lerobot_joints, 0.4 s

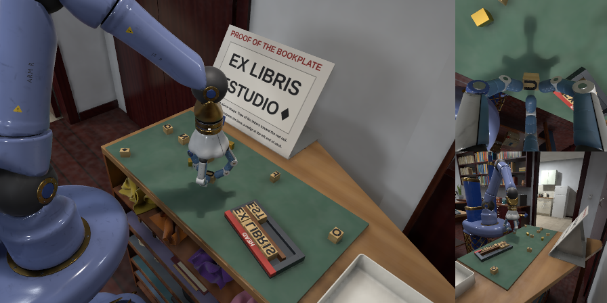R joints -35 20 -53 122 22 48 53, 419 -72 78, 0 0 -100, 9 -100 0, 23, tips 0 -23 133, 18 11 133, -13 7 130. Torso joints 452. Base. Camera 55 -555 642, 52 59 -62, 77 -64 4
{"j1.pos": -34.5, "j2.pos": 20.3, "j3.pos": -53.0, "j4.pos": 121.7, "j5.pos": 21.9, "j6.pos": 48.3, "j7.pos": 53.2, "grip.pos": 16, "thumb_x.pos": 0.0, "thumb_y.pos": -22.8, "thumb_z.pos": 133.3, "index_x.pos": 18.4, "index_y.pos": 11.3, "index_z.pos": 132.9, "middle_x.pos": -12.5, "middle_y.pos": 6.9, "middle_z.pos": 129.9, "t1.pos": 452.1, "forward.pos": 0.0, "left.pos": 0.0, "turn_left.pos": 0.0}

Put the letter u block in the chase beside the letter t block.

{"j1.pos": -7.6, "j2.pos": 28.5, "j3.pos": -42.6, "j4.pos": 107.5, "j5.pos": 23.4, "j6.pos": 53.5, "j7.pos": 5.7, "grip.pos": 6, "thumb_x.pos": 0.0, "thumb_y.pos": -18.2, "thumb_z.pos": 130.7, "index_x.pos": 14.5, "index_y.pos": 4.9, "index_z.pos": 129.5, "middle_x.pos": -12.3, "middle_y.pos": 6.5, "middle_z.pos": 130.4, "t1.pos": 452.1, "forward.pos": 0.0, "left.pos": -0.1, "turn_left.pos": 0.0}
